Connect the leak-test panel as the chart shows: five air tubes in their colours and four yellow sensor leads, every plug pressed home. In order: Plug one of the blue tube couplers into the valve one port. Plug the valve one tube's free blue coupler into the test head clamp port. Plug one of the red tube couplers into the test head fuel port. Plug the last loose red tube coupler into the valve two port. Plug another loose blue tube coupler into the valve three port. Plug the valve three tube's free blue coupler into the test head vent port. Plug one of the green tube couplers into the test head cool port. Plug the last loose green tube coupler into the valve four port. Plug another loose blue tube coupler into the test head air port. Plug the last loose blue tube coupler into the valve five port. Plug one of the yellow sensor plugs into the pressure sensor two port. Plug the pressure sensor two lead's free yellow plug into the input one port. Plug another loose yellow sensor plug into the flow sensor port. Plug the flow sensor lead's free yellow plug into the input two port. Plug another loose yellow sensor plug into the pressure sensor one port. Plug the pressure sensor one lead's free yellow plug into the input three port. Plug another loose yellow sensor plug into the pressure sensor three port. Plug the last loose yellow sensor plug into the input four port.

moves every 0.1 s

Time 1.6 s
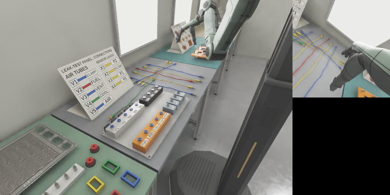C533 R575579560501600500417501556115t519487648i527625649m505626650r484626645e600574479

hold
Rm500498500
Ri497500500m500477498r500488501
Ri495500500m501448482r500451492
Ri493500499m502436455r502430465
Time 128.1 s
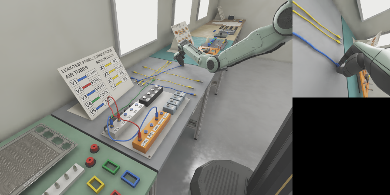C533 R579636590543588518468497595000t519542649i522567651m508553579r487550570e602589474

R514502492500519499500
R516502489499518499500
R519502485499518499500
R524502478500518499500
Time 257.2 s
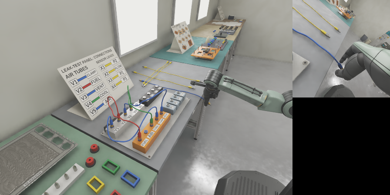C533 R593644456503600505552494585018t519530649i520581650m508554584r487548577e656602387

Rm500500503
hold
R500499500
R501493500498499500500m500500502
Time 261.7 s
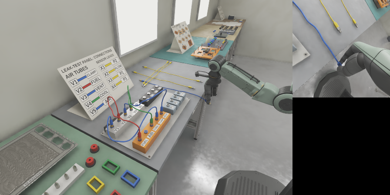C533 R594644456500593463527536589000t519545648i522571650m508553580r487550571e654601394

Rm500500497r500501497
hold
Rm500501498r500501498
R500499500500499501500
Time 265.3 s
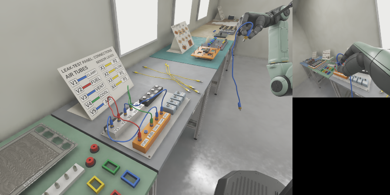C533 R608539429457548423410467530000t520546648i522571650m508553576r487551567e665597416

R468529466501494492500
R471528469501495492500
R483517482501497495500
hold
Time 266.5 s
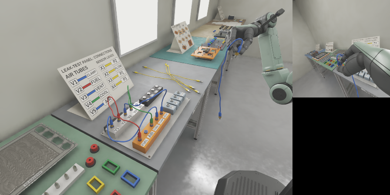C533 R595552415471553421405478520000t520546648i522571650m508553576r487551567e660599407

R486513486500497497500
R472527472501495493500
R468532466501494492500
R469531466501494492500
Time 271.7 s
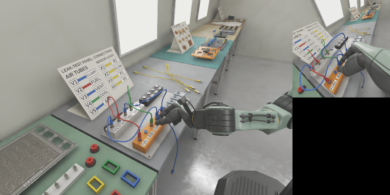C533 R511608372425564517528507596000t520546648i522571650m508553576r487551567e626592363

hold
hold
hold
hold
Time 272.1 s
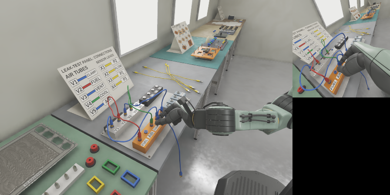C533 R511608372425564517528507596000t520546648i522571650m508553576r487551567e626592363

hold
hold
hold
hold
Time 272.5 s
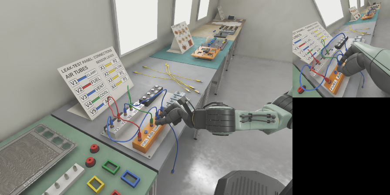C533 R511608372425564517528507596000t520546648i522571650m508553576r487551567e626592363

R486503503502500499500
R473506506503500498500
R472510507503500498500
R478514506503500498500
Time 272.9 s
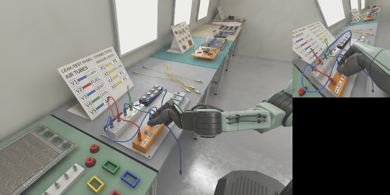C533 R503611375427565520529503596000t520546648i522571650m508553576r487551567e618587362

R487517503
R496516501
R501511500
hold
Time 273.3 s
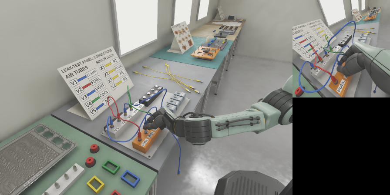C533 R499617376428566521529501596000t520546648i522571650m508553576r487551567e616586361

hold
hold
hold
hold
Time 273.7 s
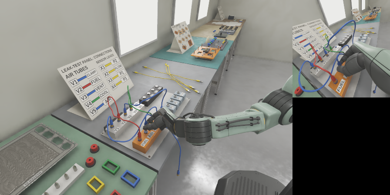C533 R499618375428566520528501596000t520546648i522571650m508553576r487551567e616586361

R500501501
R500502501
R500504500
R500505500
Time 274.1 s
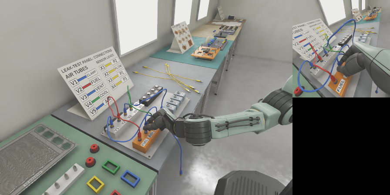C533 R499619376428566520528501596000t520546648i522571650m508553576r487551567e616586361

R500505500
R500505500
R500506500
R500507500
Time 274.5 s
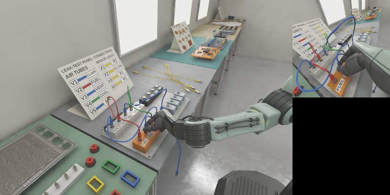C533 R499620376427566521529501596000t520546648i522571650m508553576r487551567e616586361

R500507500
R500500500
hold
R499500500
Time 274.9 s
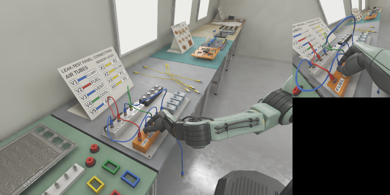C533 R499621376428566521528501596000t520546648i522571650m508553576r487551567e616586361

hold
hold
hold
hold
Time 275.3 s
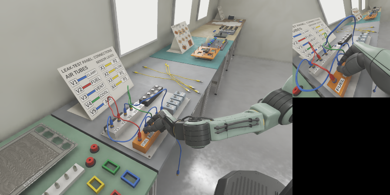C533 R499621376428566521528501596000t520546648i522571650m508553576r487551567e616586361

hold
hold
hold
hold
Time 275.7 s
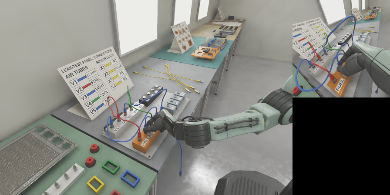C533 R499621376428566521528501596000t520546648i522571650m508553576r487551567e616586361

hold
hold
hold
hold
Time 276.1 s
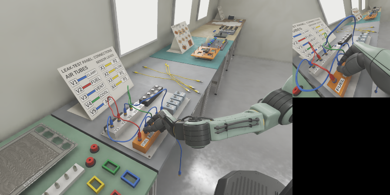C533 R499621376428566521528501596000t520546648i522571650m508553576r487551567e616586361

hold
hold
hold
R500503500
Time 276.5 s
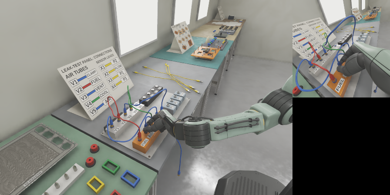C533 R499621376428566521528501596000t520546648i522571650m508553576r487551567e616586361

R500506500
R500509500
R500512500
hold
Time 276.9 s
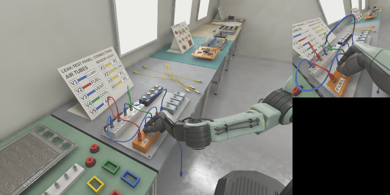C533 R499622376427565521528501596000t521546648i522571650m508553576r487551567e616586361

hold
R500507500
hold
hold
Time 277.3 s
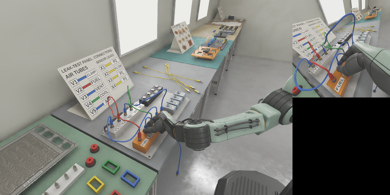C533 R499622376427565521528501596000t521546648i522571650m508553576r487551567e616586361

R500505500
R500502500
R500500500
R500497500
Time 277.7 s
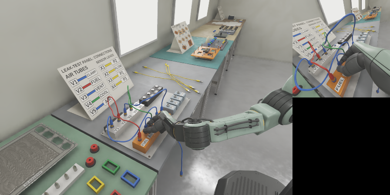C533 R499622376427566521528501596000t521546648i522571650m508553576r487551567e616586361

R500497500
R500497500
hold
hold
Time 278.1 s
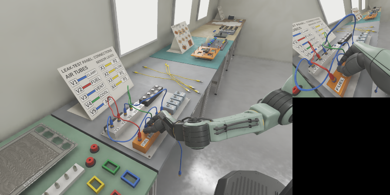C533 R499622376428566521528501596000t520546648i522571650m508553576r487551567e616586361

hold
hold
hold
hold
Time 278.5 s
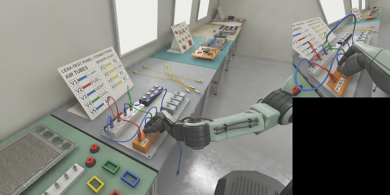C533 R499622376428566521529501596000t519546648i522571650m508553576r487551567e616586361

hold
hold
hold
hold
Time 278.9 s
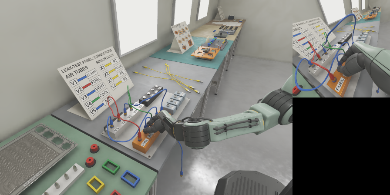C533 R499622376428566520529501596000t519546648i521571650m508553576r487551567e616586361

hold
hold
hold
hold
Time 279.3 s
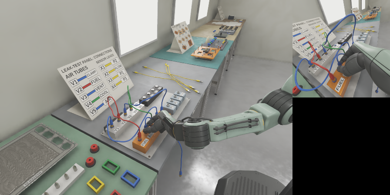C533 R499622376428566520529501596000t519546648i521571650m508553576r487551567e616586361

hold
hold
hold
hold
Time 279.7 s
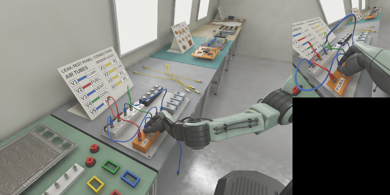C533 R499622376428566520529501596000t519546648i521571650m508553576r487551567e616586361

R501499500
hold
hold
hold
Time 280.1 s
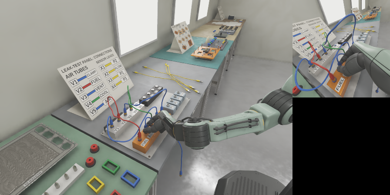C533 R499622376428566520528501596000t519546648i521571650m508553576r487551567e616586361

Rt503525490m500501500
Rt502516494i503482493m500500502r500499503
Rt501500499i501497498m500499506r500499506
Rt500490500i499506500m499499511r500496509
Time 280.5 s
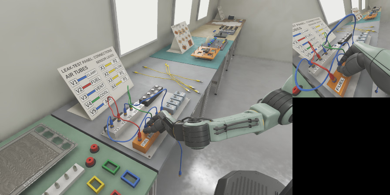C533 R499622376428566520528501596000t519545648i521571650m508553578r487550570e616586361

Rt501489500i499507500m500499507r500497508
Rt501489501i499507501m500500503r500499507
Rt500496501i499505501m500500503
hold
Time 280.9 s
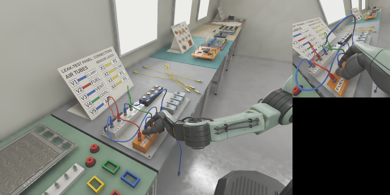C533 R499621376428566520528501596013t520533649i521579650m508552586r487548580e616586361

hold
Rt500501500m500500502
Ri499500500m500500502
hold
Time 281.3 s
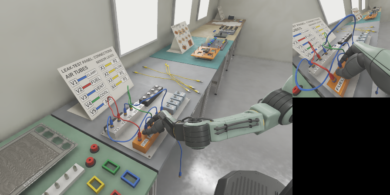C533 R499622376428566521528501596013t520534649i520580651m508552589r487548580e616586361

R501499500i500499500
R507492499
R514483497i500499499
R520475495500498499500i500499499
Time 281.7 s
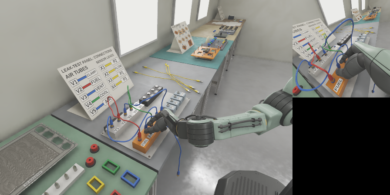C533 R501619375428566520528501596012t520534649i520578650m508552589r487548580e619588362

R522468494500496498500t500499500i500501500
R518460494499493496500t500497500i499504500
R514454494499489493500
R515453493500486492500
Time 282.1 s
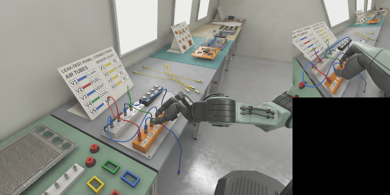C533 R511601371430571511517501598015t519532649i520581650m508552590r487548580e624591363

R520458491500485491500i500501500
R530476488500486491500
R540496484500487491500
R544510483501487492500
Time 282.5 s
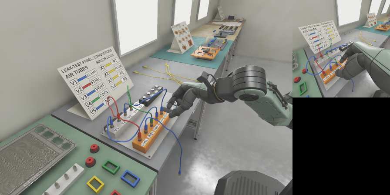C533 R524590365440580497496501600016t520532649i520581650m508552590r487548580e631594364

R543518483501488492500
R540527485501489492500
R535534487502489492500
R524542492502490492500
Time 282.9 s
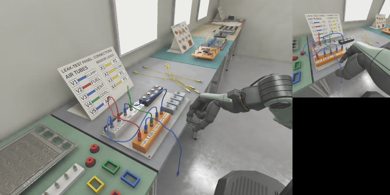C533 R542602358451586489478500598016t520531649i520581650m508552590r487548580e647600368

R514548496502491492500
R506552501502493493500
R502552503502494494500
R501552504502493494500
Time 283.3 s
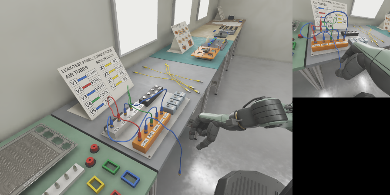C533 R547625357462591486467500594016t520531649i520581650m508552590r487548580e656602373

R500552505502493494500
R500552505502494494500
R500553505502494495500
R500552509501493497500
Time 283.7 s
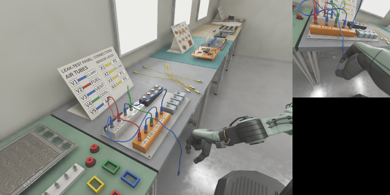C533 R547648359472595486457501591016t520531649i520581650m508552590r487548580e659603375

R502550514500492499500
R504549519499492502500
R506547525497491504500
R506543528495491506500
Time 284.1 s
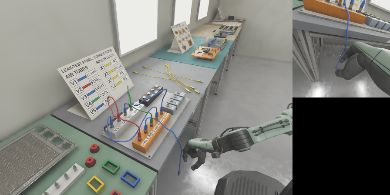C533 R549668365474595482448502585016t520531649i520581650m508552590r487548580e665603379

R505540530494491507500
R505538530494492507500
R505536529494492507500
R505528523495494506500
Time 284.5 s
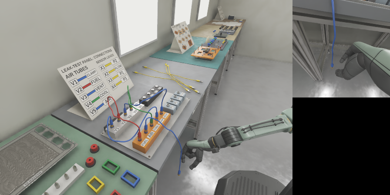C533 R551688379469589468434504575016t520531649i520581650m508552590r487548580e671603380

R503517516497497505500
R501508508
R500502503500500501500
hold
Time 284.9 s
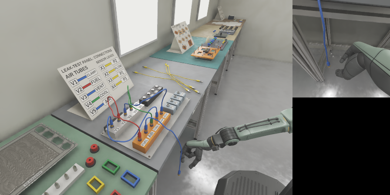C533 R552693383466587464432503573016t520531649i520581650m508552590r487548580e671603380

hold
hold
hold
hold
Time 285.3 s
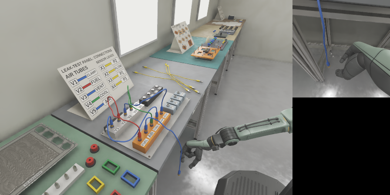C533 R552693383466587464432503573016t520531649i520581650m508552590r487548580e671603380

R491504492501502500500
R483507485502504500500
R481508483503504500500
R483509484503503501500
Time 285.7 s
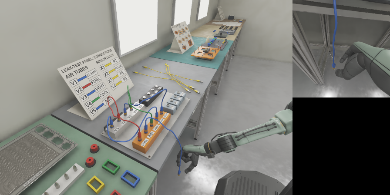C533 R545696377464588469436500577016t520531649i520581650m508552590r487548580e663603380

R486509487
R490509491500501500500
R494506495
hold
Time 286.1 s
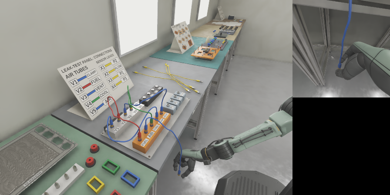C533 R541699374463588470437500578016t520531649i520581650m508552590r487548580e655602378

R500500500
Rt500503500i500499500
Rt500506500i500496500
hold
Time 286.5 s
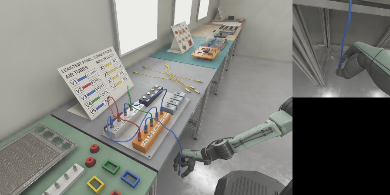C533 R541699374463588470437500578012t520535649i520579650m508552590r487548580e655602378

Rt500505500i500496500
Rt500505500i501496500
Rt500505500i501496500
Rt500505500i501496500
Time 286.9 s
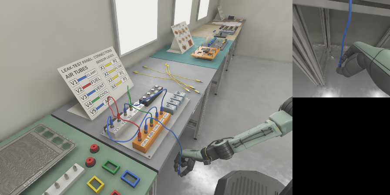C533 R541699374463588470437500578003t520541649i521575650m508552590r487548580e655602378

Rt500505500i500496501
Rt500505500i500496501
Rt500501499i500499499
Rt501511496i502489496m500500498r500500498
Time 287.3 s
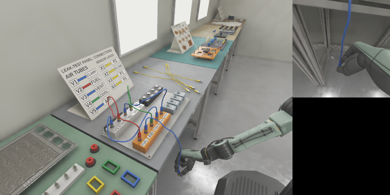C533 R541699374463588470437500578000t520543649i521573650m508552590r487548580e655602378

Rt502521492i503480492m500499496r500500496
Rt503527489i504474489
Rm500500496r500500496
Ri505474489m500500496r500500497
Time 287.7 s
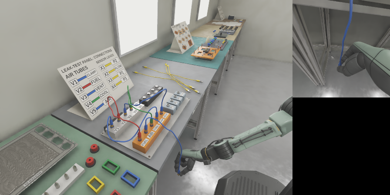C533 R541699374463588470437500578000t519546648i521571650m508552586r487548576e655602378

Rm500500496r500500497
Rm500500496r500500497
hold
Rt505525490m500500496r500501497
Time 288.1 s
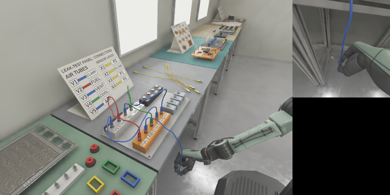C533 R541699374463588470437500578000t518546648i525571650m508552581r487548572e655602378

hold
Rt506525490m500501497r500501497
hold
Rt507525490m500502498r500501498
R501497500
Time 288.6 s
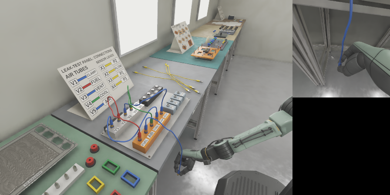C533 R541699374463588470437500578000t518546648i525571650m508553577r487550569e655602378

R504485498501504500500t507525490r500502499
R508470495501508499500
R511460492500509499500
R512456491500510499500
